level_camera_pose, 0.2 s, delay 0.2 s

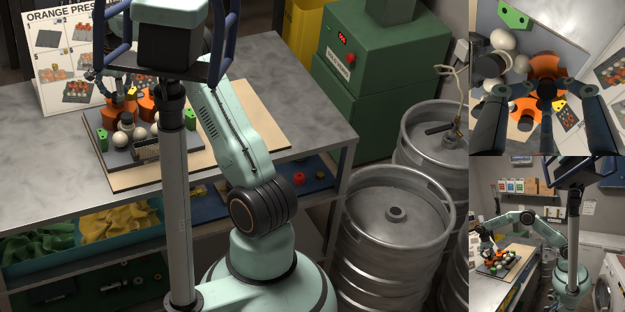R -264 1322 1626, 0 100 0, -33 0 94, 30, tips 0 -23 146, 20 11 147, -20 11 146. Base. Camera 1444, 3 69 73, 100 -4 0
R434830656500600500467500594030t500500500i500500500m500500500 B500500500

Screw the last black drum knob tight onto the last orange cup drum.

R434830656500600500554500584015t500510496i487493494m511493495
